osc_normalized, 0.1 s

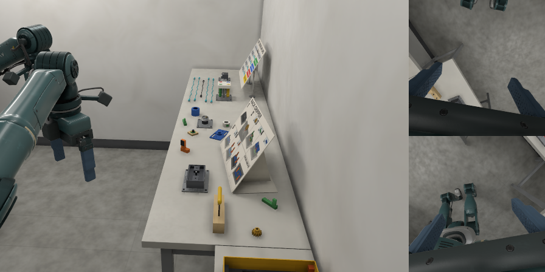R 338 -242 460, 0 0 -100, 0 -100 0, 110. L 416 4 469, 0 0 -100, 0 100 0, 110. Base. Camera 38 -863 851, 68 58 -45, 66 -75 2

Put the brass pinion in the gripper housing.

[0.000, 0.000, 0.000, 0.000, 0.000, 0.000, -1.00, 0.000, 0.000, 0.000, 0.000, 0.000, 0.000, -1.00, 0.088, 0.078, -0.021]
